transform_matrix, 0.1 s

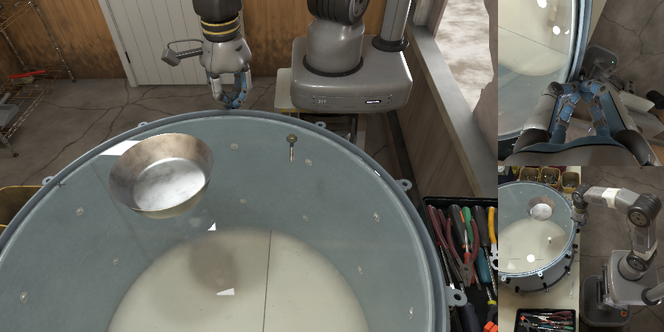R 302 -203 372, 0 0 -100, -92 38 0, 4, tips 0 -9 123, 8 0 123, 0 9 123, -9 0 124. Camera 822 -83 751, -68 -13 -72, -11 99 -8
matrix: -0.380 -0.925 0.001 0.302 -0.925 0.380 -0.003 -0.203 0.003 -0.002 -1.000 0.372; gripper: 0.004; thumb: 0.000 -0.009 0.123; index: 0.008 0.000 0.123; middle: 0.000 0.009 0.123; ring: -0.009 0.000 0.124

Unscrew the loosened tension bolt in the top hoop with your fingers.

matrix: -0.094 -0.996 0.000 0.301 -0.996 0.094 -0.001 -0.202 0.001 0.000 -1.000 0.367; thumb: 0.000 -0.008 0.123; index: 0.007 0.000 0.123
